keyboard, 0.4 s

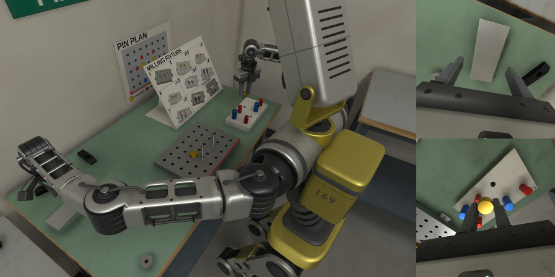R 183 621 999, -1 100 0, 88 0 48, 29. L -419 663 441, 0 100 0, -90 0 44, 83. Base. Camera 740, 2 67 74, 100 -2 0

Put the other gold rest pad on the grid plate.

R> a55 f5 s76 q9 l1 x10
